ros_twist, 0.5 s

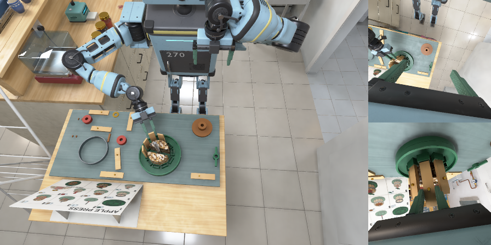R 500 -144 138, 73 38 -57, -47 89 -1, 27. L 344 123 478, 0 0 -100, 0 100 0, 110. Base. Camera 893 87 1051, -45 -7 -89, -8 100 -4

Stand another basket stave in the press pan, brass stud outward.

right_twist: {linear: {x: 0.000, y: 0.001, z: -0.022}, angular: {x: 0.00, y: 0.00, z: 0.00}}
right_gripper: {position: 0.000}
left_twist: {linear: {x: 0.000, y: 0.000, z: 0.000}, angular: {x: 0.00, y: 0.00, z: 0.00}}
left_gripper: {position: 0.110}
cmd_vel: {linear: {x: 0.000, y: 0.000}, angular: {z: 0.000}}
